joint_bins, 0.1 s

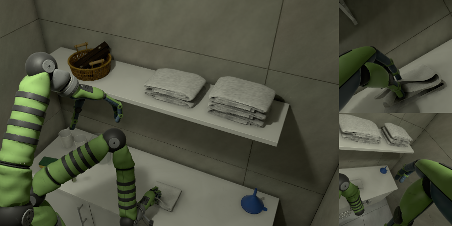R joints -84 26 -30 44 -29 105 41, 355 68 755, 0 0 -100, 100 0 0, 118, tips 15 -28 141, 23 110 144, 6 110 144. L joints -1 62 10 125 -128 103 165, 597 242 40, 46 45 -76, -55 -54 -64, 16, tips 15 -25 147, 24 -56 144, 6 -56 144. Torso joints 529. Camera 307 -749 1414, 27 74 -62, 94 -34 0

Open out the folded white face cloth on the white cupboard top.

128 128 128 128 128 128 128 255 128 128 128 128 128 128 128 128 128 128 128 128 128 128 128 129 16 128 127 128 128 130 128 128 130 128 128
